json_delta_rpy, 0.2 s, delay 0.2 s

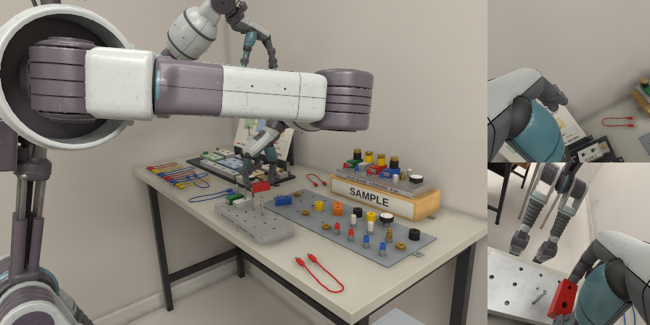R 567 -32 982, 1 0 -100, -95 32 -1, 33, tips 21 21 153, 21 94 154, 8 56 79. L 752 159 1325, 0 0 -100, -100 0 0, 119, tips 22 14 152, 30 -130 154, 6 -130 154. Camera -126 -869 1372, 58 76 -29, 78 -62 -7

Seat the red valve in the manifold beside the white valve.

{"right": {"position": {"x": -2.7, "y": 3.6, "z": 0.5}, "rotation": {"roll": 0.0, "pitch": 0.1, "yaw": 1.5}, "grip": 0.15}, "left": {"position": {"x": -0.1, "y": 0.2, "z": 0.0}}}
